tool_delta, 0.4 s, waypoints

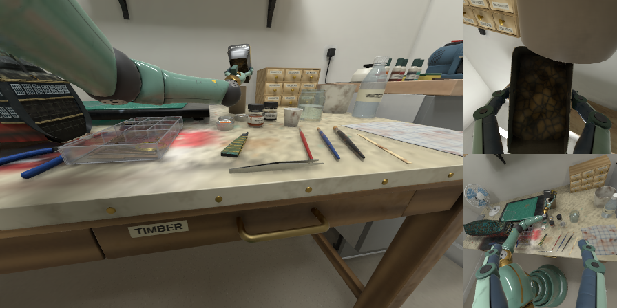R 233 -398 84, -45 57 68, 89 31 33, 83, tips 0 -50 96, 0 49 97. L 31 -57 594, 23 -41 88, -97 1 25, 61, tips 0 38 96, 0 -34 97. Head 36 23. Camera 91, 0 40 92, 100 0 0

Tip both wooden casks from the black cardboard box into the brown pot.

R500500500501501500500 L499494501500499519486t500465493i500547479
